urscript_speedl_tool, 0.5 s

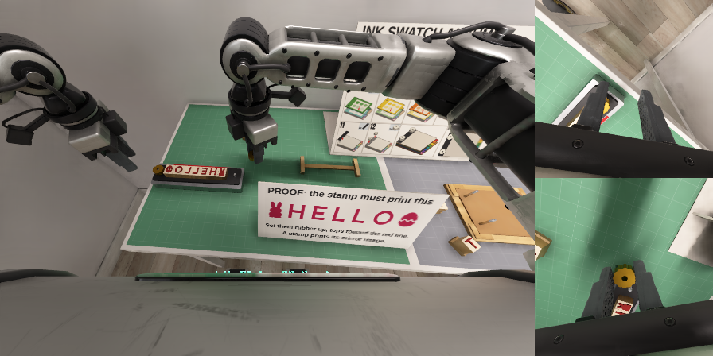R -28 326 264, 0 100 0, 47 0 -88, 24. L -327 338 256, 0 100 0, -44 0 90, 36. Base. Head 0 59. Camera 418, 0 86 52, 100 0 0

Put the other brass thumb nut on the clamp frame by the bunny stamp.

speedl(in_tool([-0.076, 0.004, 0.019, 0.00, 0.00, 0.00]), a=5) # right
rq_move(213) # right
speedl(in_tool([0.000, 0.000, 0.000, 0.00, 0.00, 0.00]), a=5) # left
rq_move(171) # left
set_base([0.000, 0.000, 0.000])
set_head([0.00, 0.00])
